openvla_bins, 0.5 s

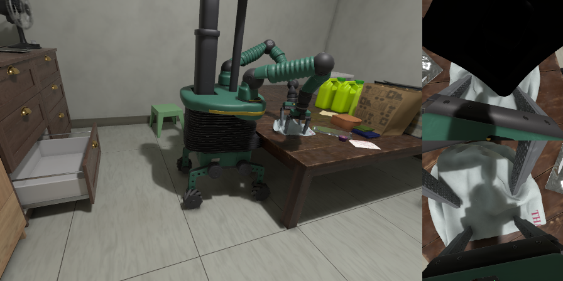R 527 -54 1349, -7 87 49, 100 3 7, 110. L 524 -107 1410, -5 100 2, -100 -5 -8, 110. Base. Camera 952, 7 -90 -42

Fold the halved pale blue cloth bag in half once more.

128 128 128 128 128 128 255 127 141 134 128 128 128 255 128 128 128
